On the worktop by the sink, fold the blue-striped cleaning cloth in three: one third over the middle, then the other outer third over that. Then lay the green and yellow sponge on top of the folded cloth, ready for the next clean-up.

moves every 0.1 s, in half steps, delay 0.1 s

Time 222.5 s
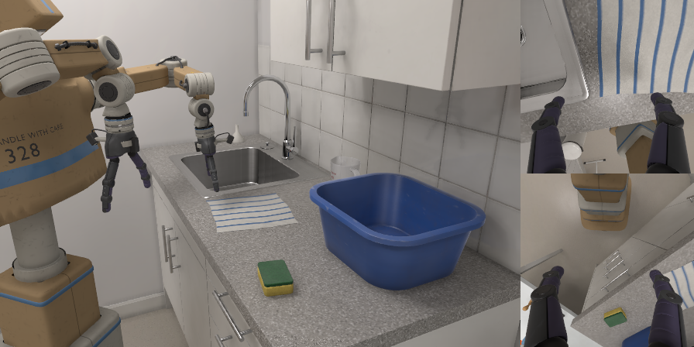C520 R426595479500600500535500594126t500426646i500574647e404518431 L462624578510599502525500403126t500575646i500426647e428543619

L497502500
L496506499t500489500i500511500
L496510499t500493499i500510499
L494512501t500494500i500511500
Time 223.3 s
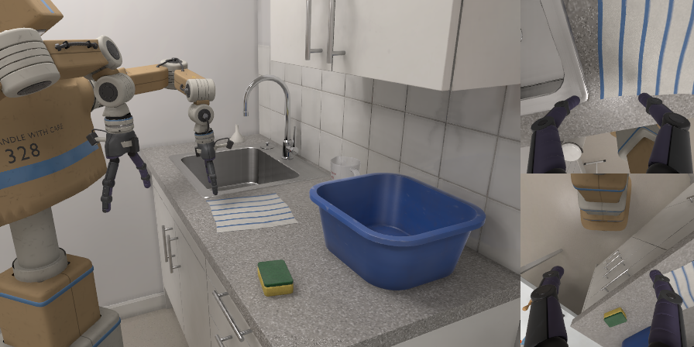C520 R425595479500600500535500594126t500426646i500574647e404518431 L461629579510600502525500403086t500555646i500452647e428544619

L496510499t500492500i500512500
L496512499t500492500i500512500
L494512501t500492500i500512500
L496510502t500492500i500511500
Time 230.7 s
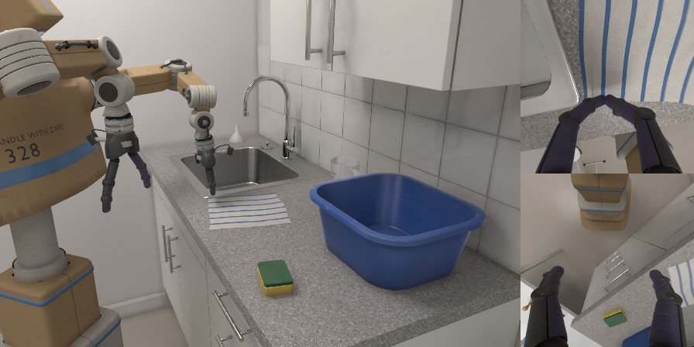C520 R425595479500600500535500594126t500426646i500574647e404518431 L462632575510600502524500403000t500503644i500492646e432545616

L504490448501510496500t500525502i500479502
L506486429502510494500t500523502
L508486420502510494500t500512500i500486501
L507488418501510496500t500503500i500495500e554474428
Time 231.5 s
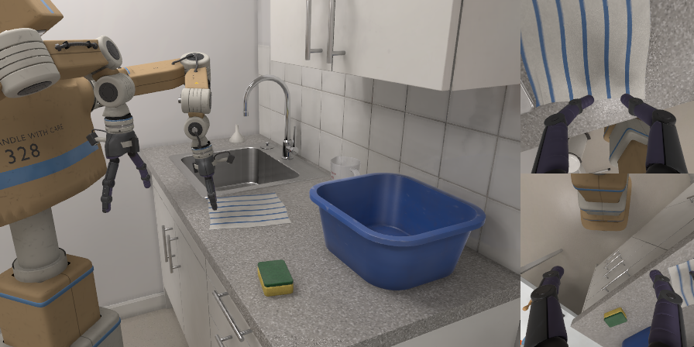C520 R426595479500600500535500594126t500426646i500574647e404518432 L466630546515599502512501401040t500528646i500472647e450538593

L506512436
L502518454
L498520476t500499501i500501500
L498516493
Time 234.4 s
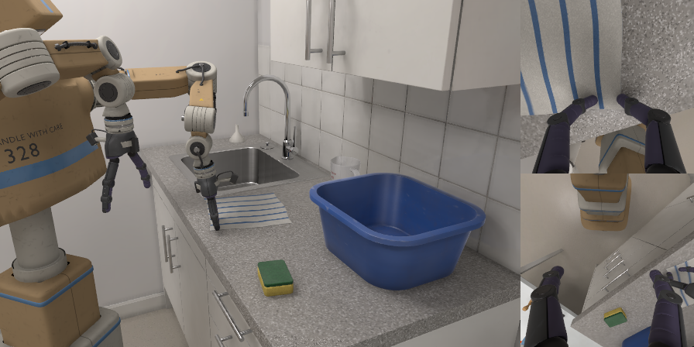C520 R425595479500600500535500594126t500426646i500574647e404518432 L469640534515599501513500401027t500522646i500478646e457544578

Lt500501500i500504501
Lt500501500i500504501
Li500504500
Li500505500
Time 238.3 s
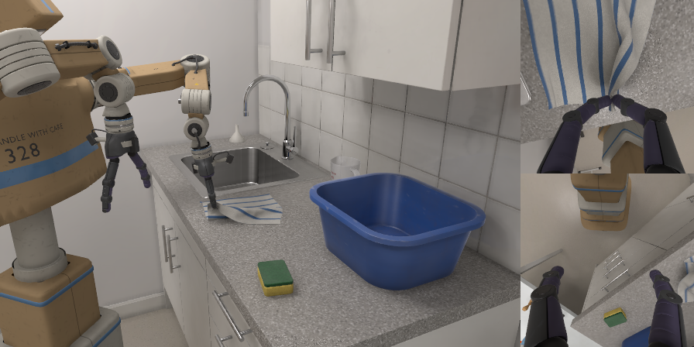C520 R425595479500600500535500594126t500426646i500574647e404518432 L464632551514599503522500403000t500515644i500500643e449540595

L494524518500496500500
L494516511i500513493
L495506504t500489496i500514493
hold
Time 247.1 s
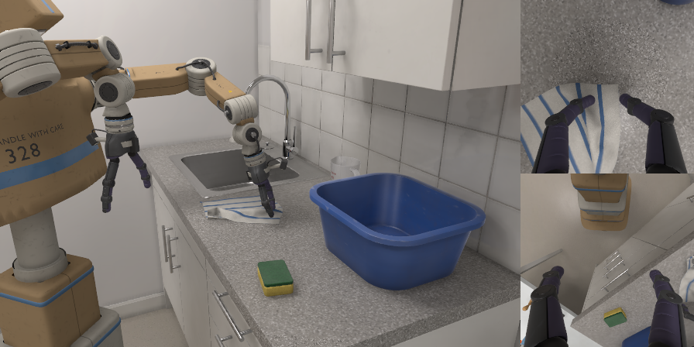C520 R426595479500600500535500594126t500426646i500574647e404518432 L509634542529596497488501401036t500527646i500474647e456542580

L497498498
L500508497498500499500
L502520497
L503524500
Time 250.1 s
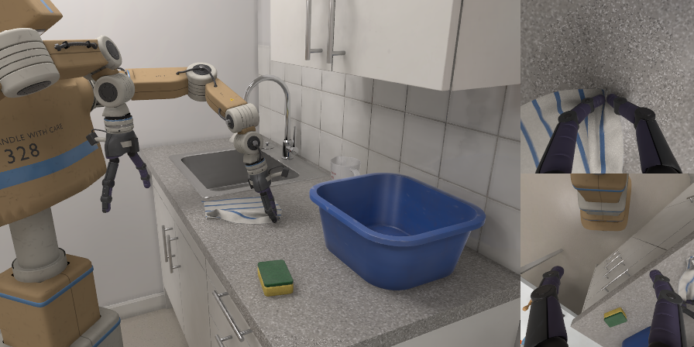C520 R425595479500600500535500594126t500426646i500574647e404518432 L510640541530595495488499401000t500507648i500490648e457545579

Lt500496498i500504498
Lt500486493i500519491
L496504505t500475486i500533481
Lt500468479i500542470
L496502505
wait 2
L499490504500498500500
L500480513503494500500
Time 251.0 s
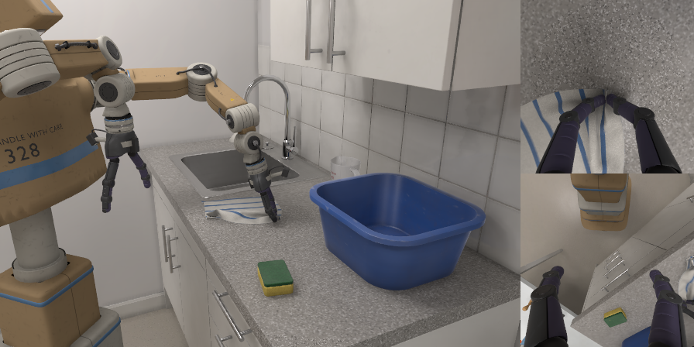C520 R425595479500600500535500594126t500426646i500574647e404518432 L510640542530595496488499401000t500506647i500491647e457545579

L505468524503488500500t500471482i500538474
L506462535500482500500t500476487i500531482
L505468546500476500500t500482491i500523489
L504478554502472501500t500483491i500522489
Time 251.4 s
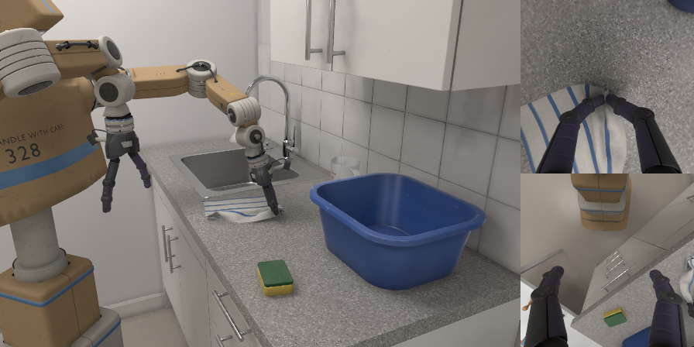C520 R426595479500600500535500594126t500426646i500574647e404518432 L512635547530595499496500400000t500506647i500491647e456543581

L503494555502470501500
L500506553503470500500
L496518542503478500500
L494524528500484500500
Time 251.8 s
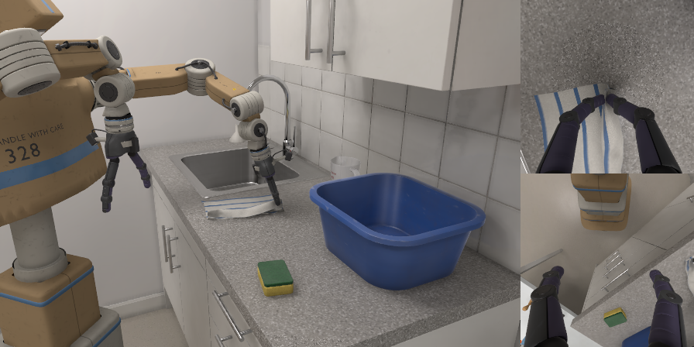C520 R426595479500600500535500594126t500426646i500574647e404518431 L513634558529596505517500401000t500506647i500491647e454543585

L495520514500492500500
L495512506501496498500
L494504501
hold
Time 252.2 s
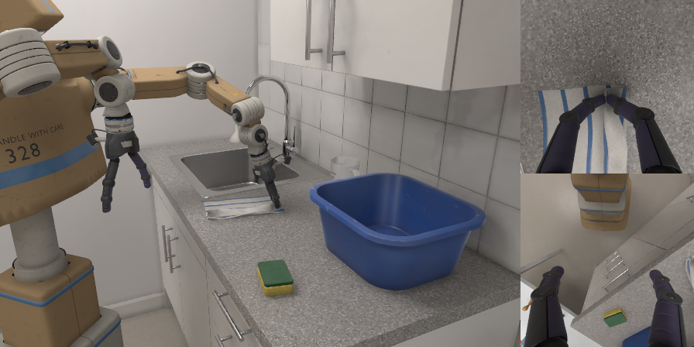C520 R426595479500600500535500594126t500426646i500574647e404518431 L513638563529596508525501403000t500506647i500491647e454545586

hold
hold
L498494503
L497492510499500502500
L498494516
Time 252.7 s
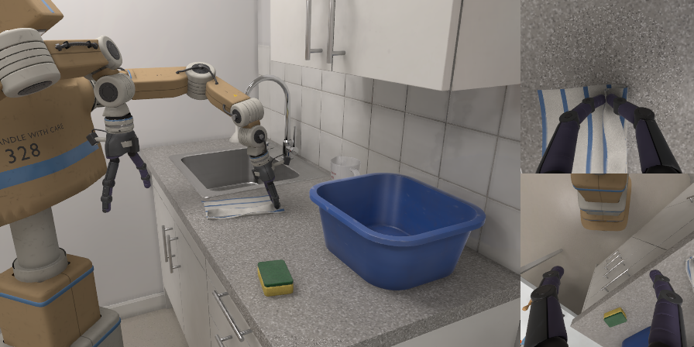C520 R426595479500600500535500594126t500426646i500574647e404518431 L512639563529595508525501403000t500506647i500491647e454545586

L498498519
L496498515
L497498508
L498496503
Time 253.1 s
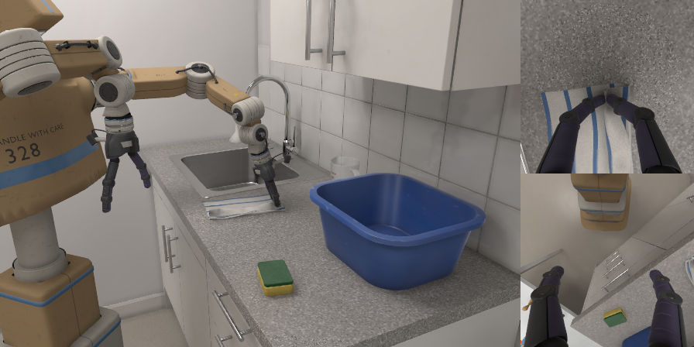C520 R426595479500600500535500594126t500426646i500574647e404518431 L512639566528596507525500403000t500506647i500491647e453545588

hold
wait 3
Lt500491495i500513493
Lt500508498i500497498
Lt500519499i500485499
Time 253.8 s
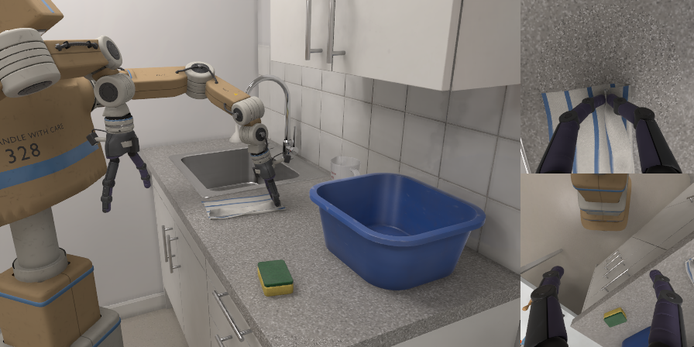C520 R426595479500600500535500594126t500426646i500574647e404518431 L513639567528596508525500403000t500507647i500491647e453545589

Lt500521499i500482500
Lt500515500
Lt500505500i500492501
Li500498500
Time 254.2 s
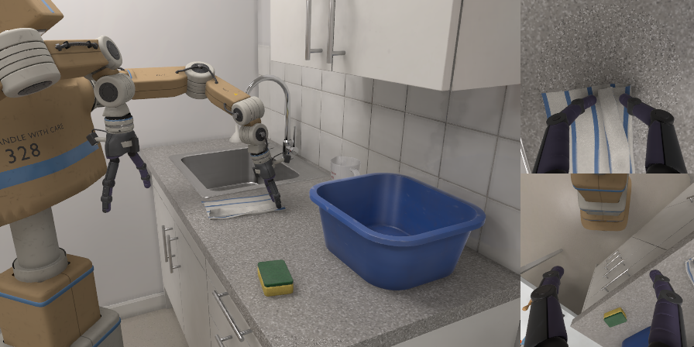C520 R426595479500600500535500594126t500426646i500574647e404518431 L513639567528596508525500403035t500527646i500475647e453545589

hold
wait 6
L497488500
L494478501498500499500
L486466499
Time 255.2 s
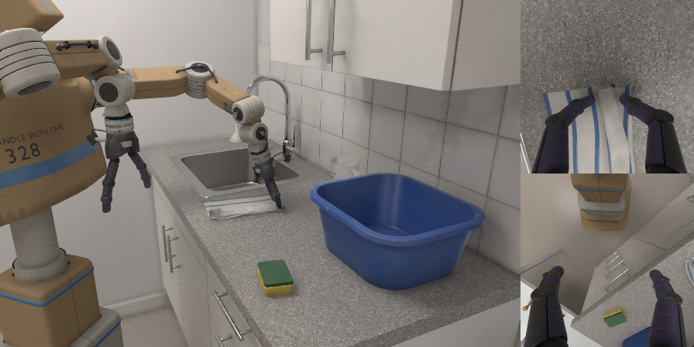C520 R426595479500600500535500594126t500426646i500574647e404518431 L513637567528596507525500403036t500527646i500474647e453545589

L476460495
L470460490501500498500
L468468489
L474478491
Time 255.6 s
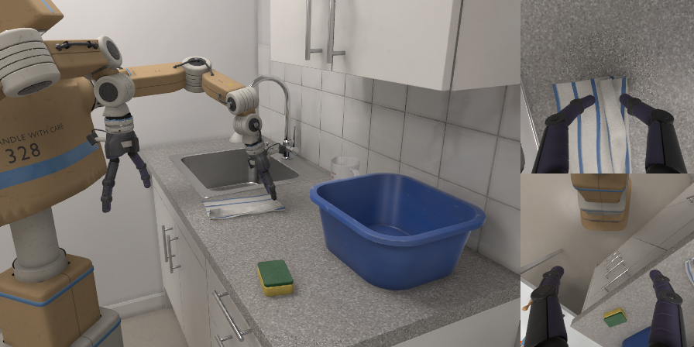C520 R425595479500600500535500594126t500426646i500574647e404518431 L508630566530595507525500403036t500527646i500474647e451541593

L480486493
hold
L494496498
hold
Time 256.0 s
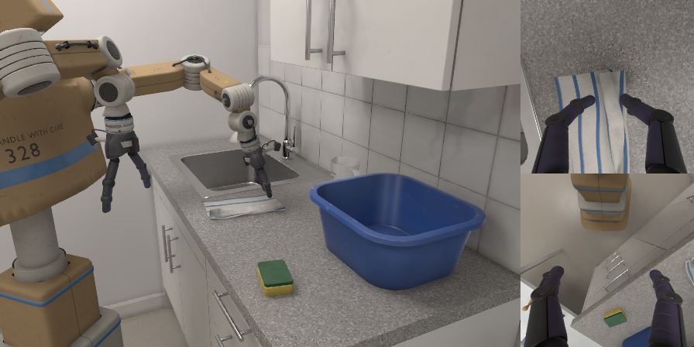C520 R426595479500600500535500594126t500426646i500574647e404518431 L505628565529595507525500403036t500527646i500474647e450540594

hold
L501498498502500501500t500488500i500512500
L506500495503498502500
L513506492506498502500t500488500i500512500
L519508492507496500500t500496499i500505499
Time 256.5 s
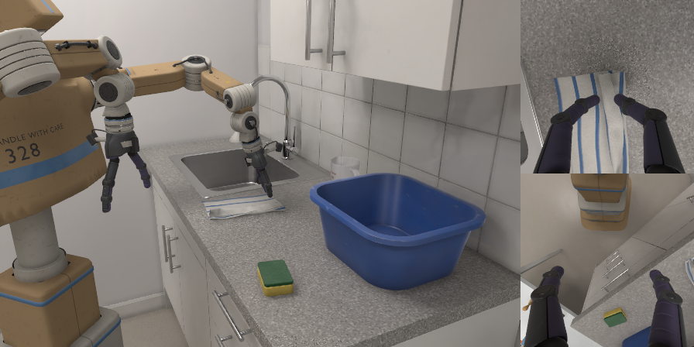C520 R425595479500600500535500594126t500426646i500574647e404518431 L507629564528596509526501403017t500516646i500483647e451540592

L522510491509496502500t500488495i500518493
L519510492509496502500t500496499i500505498
L516514492509496502500t500489496i500515494
L515516494509496502500t500501501i500499501
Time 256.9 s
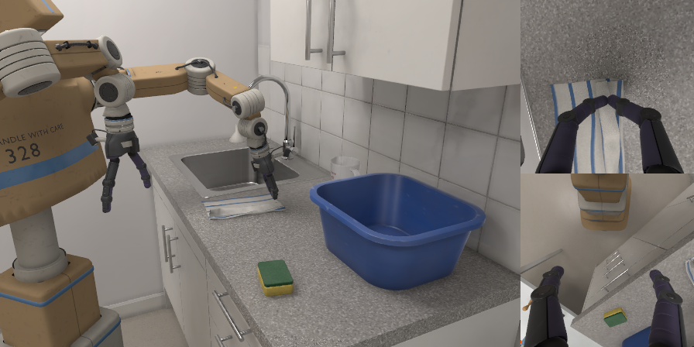C520 R426595479500600500535500594126t500426646i500574647e404518431 L511632563526595515528508404000t500508644i500494644e455542584

L508516496509498502500t500499500i500503500
L500512497507500500500t500503501i500496502
L497508498t500498500i500502500
L496504499503500500500t500503501i500496502
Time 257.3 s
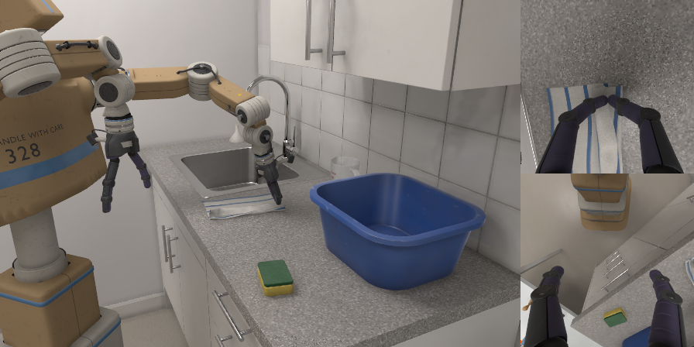C520 R426595479500600500535500594126t500426646i500574647e404518431 L513636563524595521529513405000t500509645i500493645e457544576

L496500499
Lt500503501
Li500498501
hold
L497498500
L500504500
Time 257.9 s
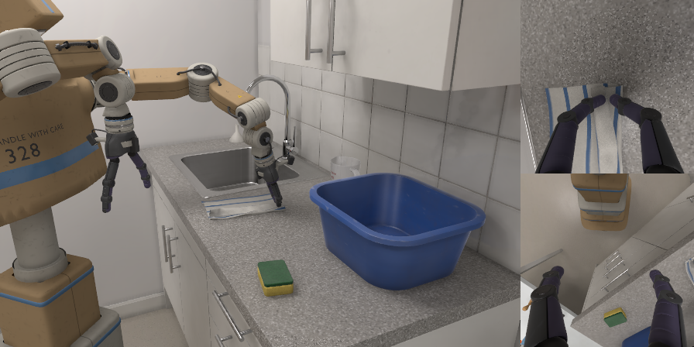C520 R426595479500600500535500594126t500426646i500574647e404518431 L513637563524595522529514405005t500512646i500490647e458545575

L500510500
L500510500
L497508500
L496504499
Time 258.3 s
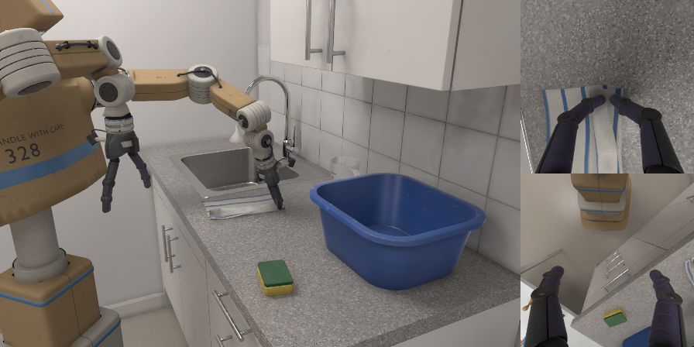C520 R426595479500600500535500594126t500426646i500574647e404518431 L514639563524595521529514405005t500512646i500490647e458547574

L496502499
L496502499
hold
Lt500501501
hold
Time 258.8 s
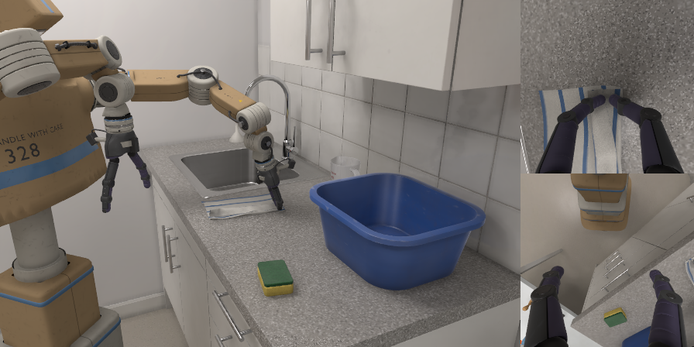C520 R425595479500600500535500594126t500426646i500574647e404518432 L514640563524595521529514405004t500510645i500490647e458547574

Lt500502502
hold
L496500502500498500500t500509502i500494500
L494502505497498498500t500524501i500482500
L494502508492498497500t500530500i500477500
L494500505491500498500t500534499
L494500505t500528499i500488500
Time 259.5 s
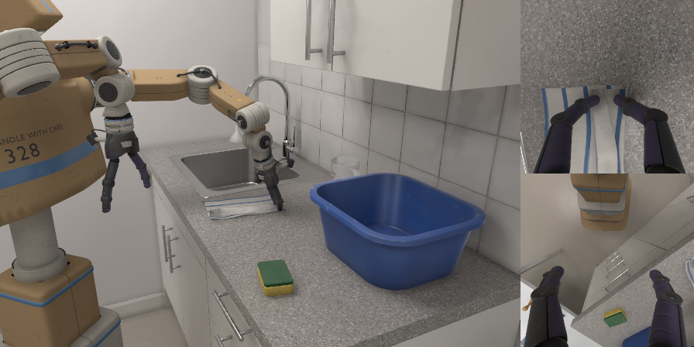C520 R425595479500600500535500594126t500426646i500574647e404518432 L514640564526595519530511405028t500522645i500477647e457547577

L494502505496500499500t500520499
L496500505t500511500i500498500
L494500508498500499500t500503501
L492498507498500499500t500498501
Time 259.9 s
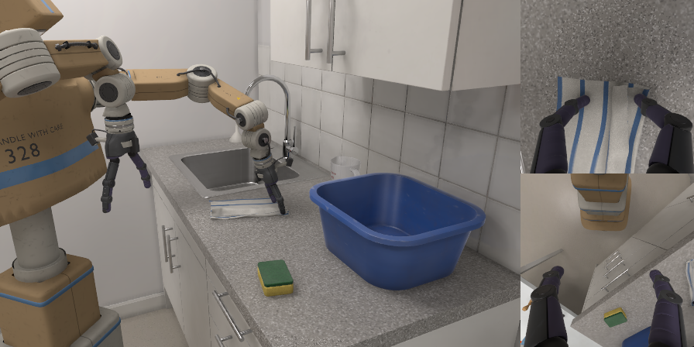C520 R426595479500600500535500594126t500426646i500574647e404518431 L514640565526595515530507405067t500549644i500466647e456547581

L492500507t500493502
L495500506500500500500t500490502
L494500508500500500500t500488502
L494500508t500488501
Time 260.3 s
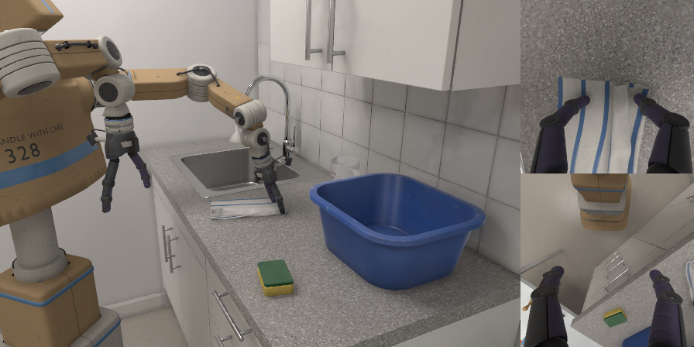C520 R425595479500600500535500594126t500426646i500574647e404518432 L513640566527595513530505405064t500547646i500466647e455547583

L493502510t500489500
L493502510502500501500t500491500
L493502510t500493499
L492502507
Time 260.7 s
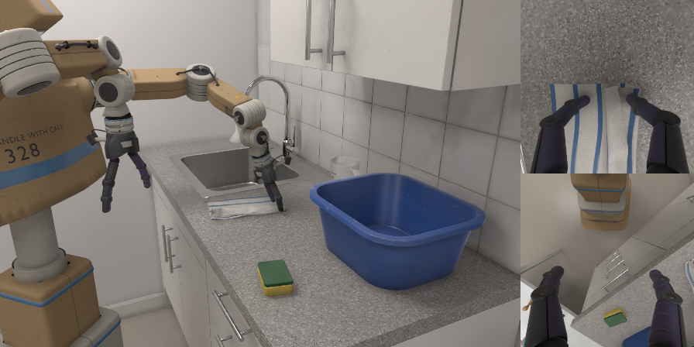C520 R425595479500600500535500594126t500426646i500574647e404518432 L513640567528595513531504405053t500535646i500466647e454547585

L494500505
hold
L495500504
Lt500500501
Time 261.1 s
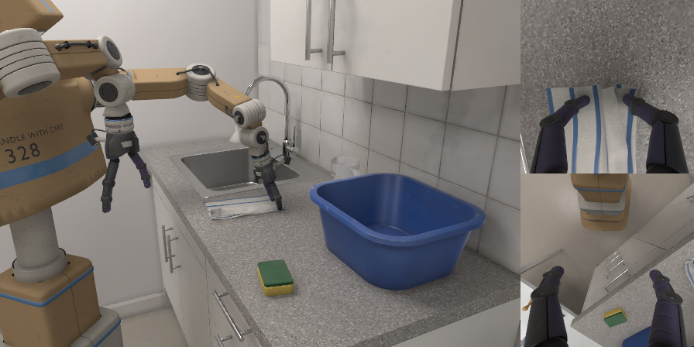C520 R425595479500600500535500594126t500426646i500574647e404518432 L513640568527595513530504405049t500531645i500466647e454547586

L494500501t500501501
hold
L494502501t500502500
Lt500503500
L494492498500500500500t500494500i500506500
L483468492500502503500t500489501i500512500
L466446485502504504500i500512500
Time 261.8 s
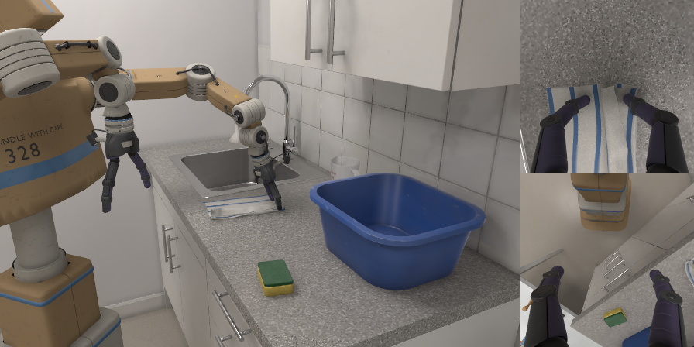C520 R426595479500600500535500594126t500426646i500574647e404518432 L512639568527595512530504405045t500530646i500468647e454546587

L440452470504504505500t500488500i500512500
L421476458504506508500t500488500i500513500
L413492452503506510500t500494500i500512500
L413496452503506510500t500494500i500506500
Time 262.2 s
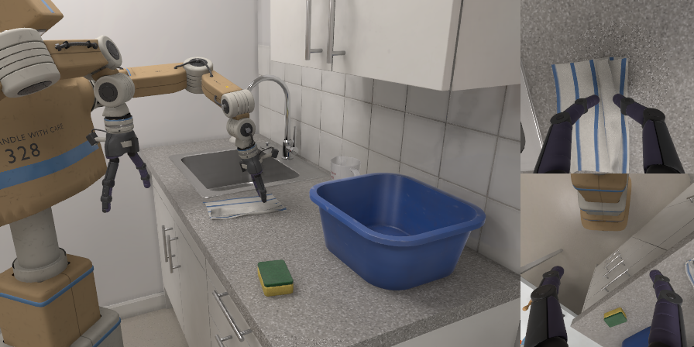C520 R425595479500600500535500594126t500426646i500574647e404518431 L500632561524596513526507404015t500514646i500483647e453542589

L411496452504506511500t500499499i500503499e509486474
L412498453504506511500t500494498i500506497e511482468
L425506463506504509500t500499500i500501500e512492464
L437516474505502506500t500496499i500506498e511504468
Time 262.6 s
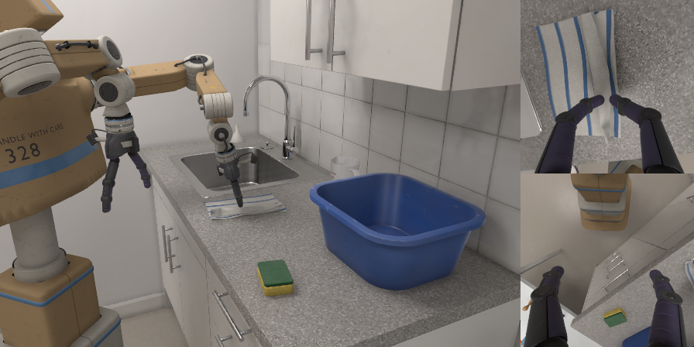C520 R426595479500600500535500594126t500426646i500574647e404518431 L482632552519597515522510403004t500510645i500489645e454539586

L458518486504500505500t500493497i500511496e508506476
L473514492503500502500t500490495i500515493e507502478
L485506496503500502500t500503501i500497502
hold
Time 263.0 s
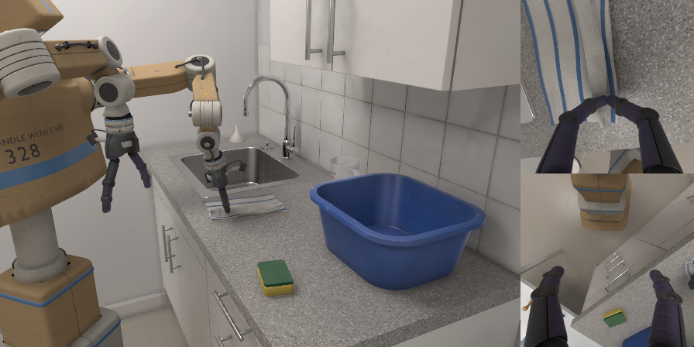C520 R426595479500600500535500594126t500426646i500574647e404518432 L475636549517597518521514403000t500507644i500494644e456540580

hold
hold
L496500499
L490508500500500497500
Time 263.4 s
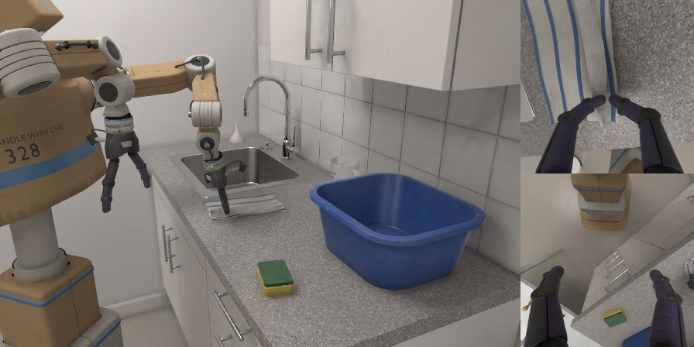C520 R425595479500600500535500594126t500426646i500574647e404518432 L475636549516597518521514403003t500510646i500490646e456539580

L487512500
L492512501
L496510499
hold
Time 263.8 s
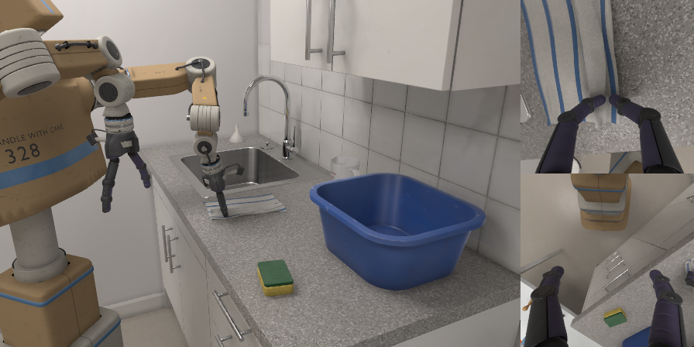C520 R425595479500600500535500594126t500426646i500574647e404518432 L473639549517597518521514403004t500510646i500490647e456541580

L497502498
hold
L497500500t500501501
Lt500502501
hold
Lt500503502
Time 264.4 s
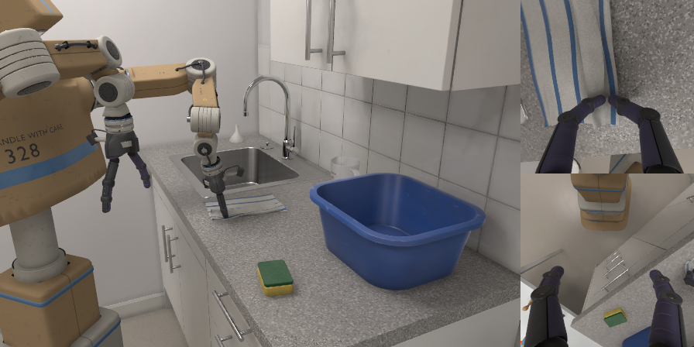C520 R425595479500600500535500594126t500426646i500574647e404518432 L473640549517597517521514403003t500509645i500490647e456542579

hold
L496500502497500500500t500516501i500488500
L496500505494500501500t500525501i500482500
L495500506493500500500t500528500i500484500
L495500506491500498500t500524500
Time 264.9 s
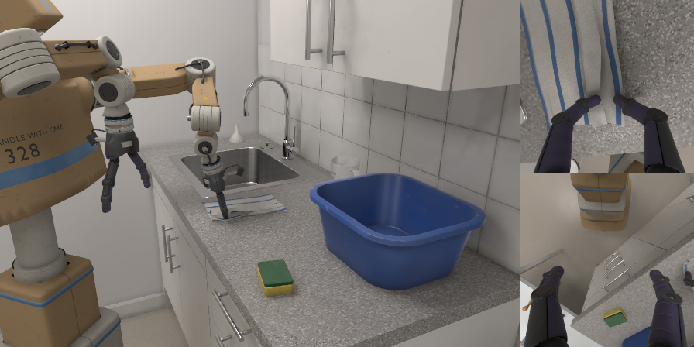C520 R425595479500600500535500594126t500426646i500574647e404518432 L473640550517597515521511403026t500521645i500479647e456542582

L495502506t500517500
L495502506496500499500t500508501i500502500
L495500506t500492500i500511497
L495500506t500479497i500524492
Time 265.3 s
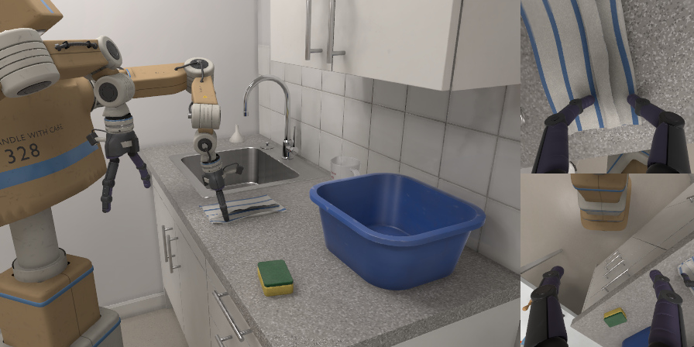C520 R426595479500600500535500594126t500426646i500574647e404518432 L473640551518598510521506402047t500538645i500474647e454542587

L495500506500500500500t500496501i500497500
L495500506t500498501
L495498506t500498501i500503501
L495500506500500500500t500489498i500520494
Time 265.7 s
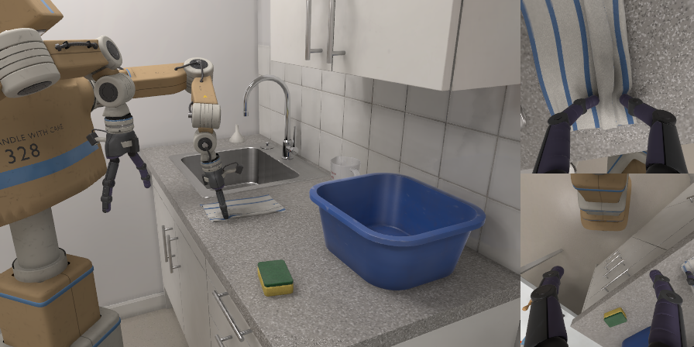C520 R425595479500600500535500594126t500426646i500574647e404518432 L473640553518598509521505402032t500527645i500478646e452542590

Lt500502501i500495501
L498500503t500506502
Lt500511503
L496500499t500510503
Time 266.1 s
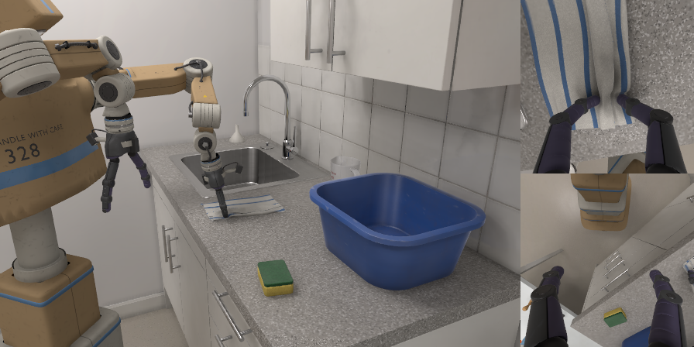C520 R425595479500600500535500594126t500426646i500574647e404518432 L472640554518598509521505402028t500523645i500478646e452543591

hold
Lt500508502
Lt500508502
Lt500508502
hold
L496486502500500500500t500500501i500504499
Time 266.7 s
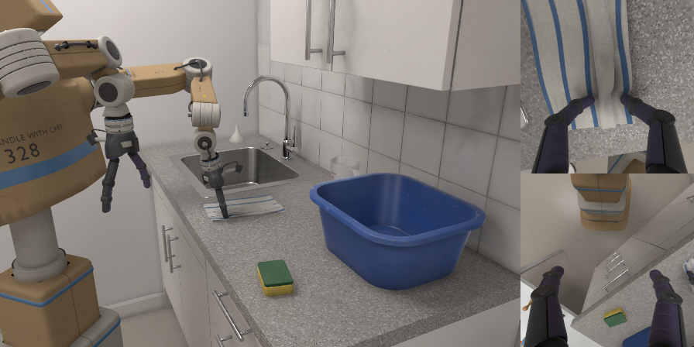C520 R425595479500600500535500594126t500426646i500574647e404518432 L472640554518598509521505402038t500528646i500473647e452543591

L494468505t500495499i500509498
L482460517499496502500t500496499i500503500
L465470536496490505500i500498501
L452484554495486506500
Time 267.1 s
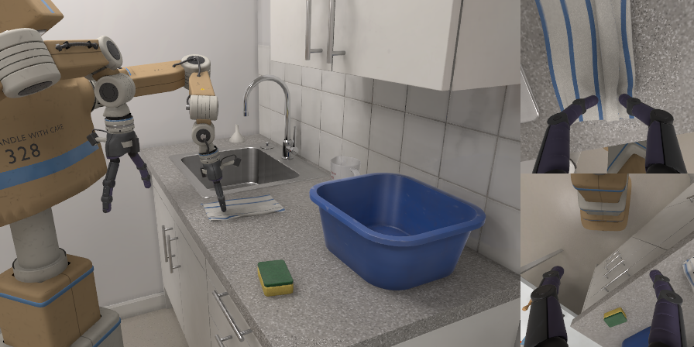C520 R426595479500600500535500594126t500426646i500574647e404518432 L470634556517598508523504403030t500526646i500478646e450540594

L446492562494486508500
L453500555494488508500
L464506548496492505500
L476510535498496503500
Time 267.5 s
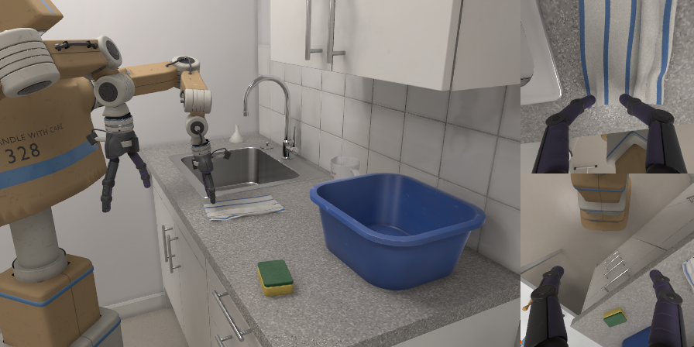C520 R425595480500600500535500594126t500426646i500574647e404518431 L460634568512599504532500405035t500526646i500474647e439542609

L486510522
L492508511
L495502504
hold
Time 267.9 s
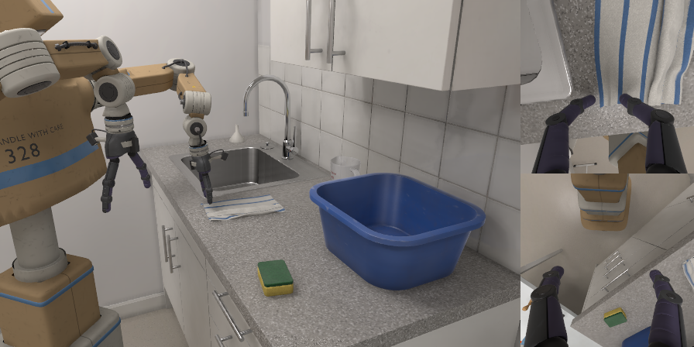C520 R426595479500600500535500594126t500426646i500574647e404518431 L458637573511599504533500405035t500526646i500474647e434544614

L497496500
hold
L498500499
L498508496501498498500
L498512496
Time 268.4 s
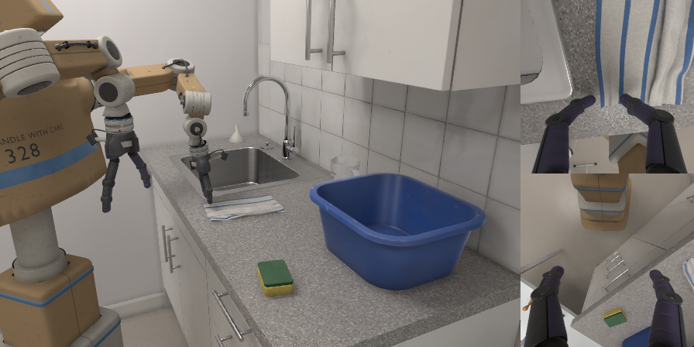C520 R425595479500600500535500594126t500426646i500574647e404518431 L458637573511599504533500405035t500526646i500474647e434544614

L497514498
L497512498
L496508499
L496504499
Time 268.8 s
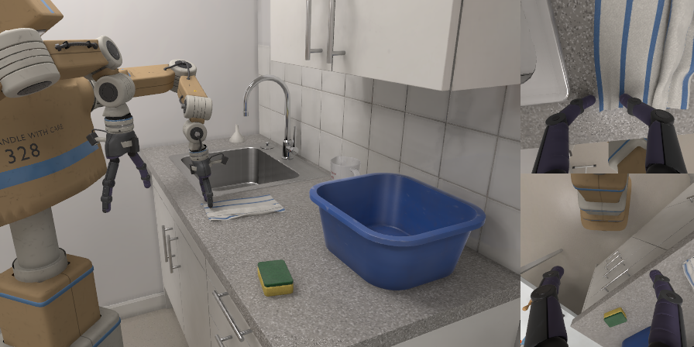C520 R426595479500600500535500594126t500426646i500574647e404518431 L458640573511599505534500406035t500526646i500474647e435545613

hold
hold
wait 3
Lt500496500i500504500
hold
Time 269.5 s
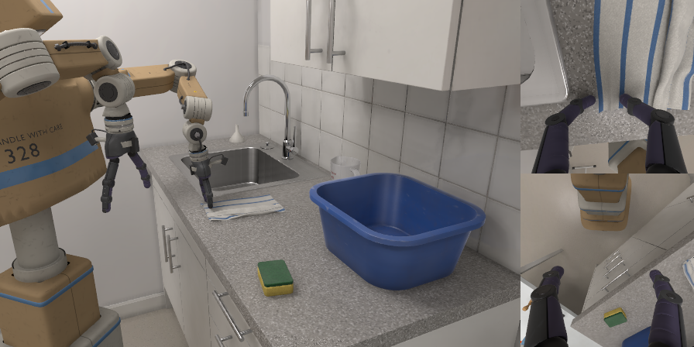C520 R425595479500600500535500594126t500426646i500574647e404518432 L458640573512599504534500406035t500526646i500474646e435546613

hold
L498502499t500496500i500505500
Lt500496500
L497500498i500499500
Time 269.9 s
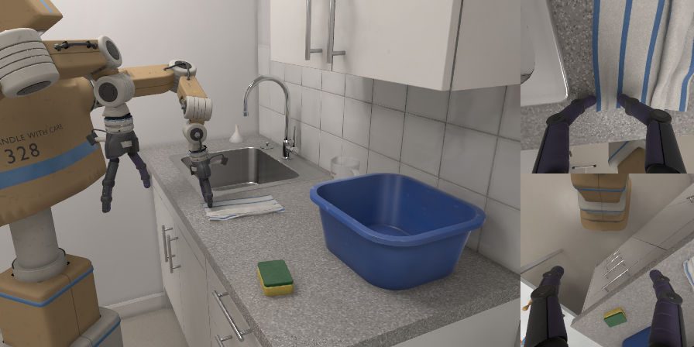C520 R425595479500600500535500594126t500426646i500574647e404518432 L458640573511599504534500406029t500522646i500477646e435546613

Lt500496500
L496502499t500496500
hold
Lt500497501
Lt500497501
Lt500496501
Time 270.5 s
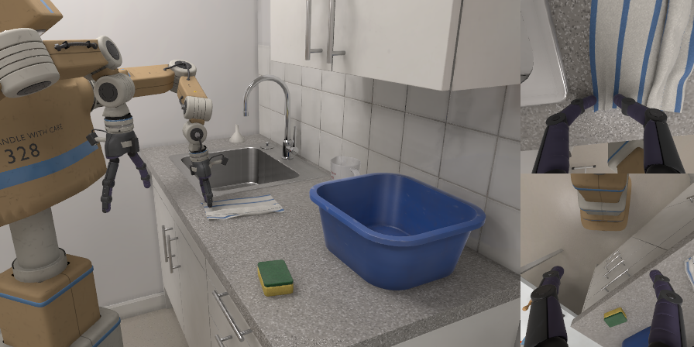C520 R425595479500600500535500594126t500426646i500574647e404518432 L458640572512599504533500406024t500517646i500476646e435546613

L496502502t500495500
Lt500494500
Lt500494500
Lt500495500
Lt500495500
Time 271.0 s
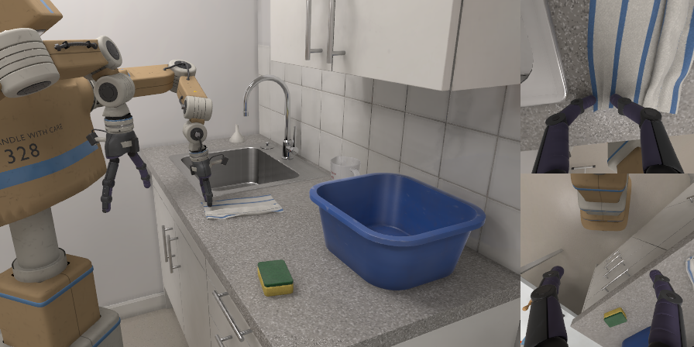C520 R425595479500600500535500594126t500426646i500574647e404518432 L458640572512599504534499406019t500511646i500475646e435546614

Lt500495500
Lt500495500
Lt500496500
Lt500496500
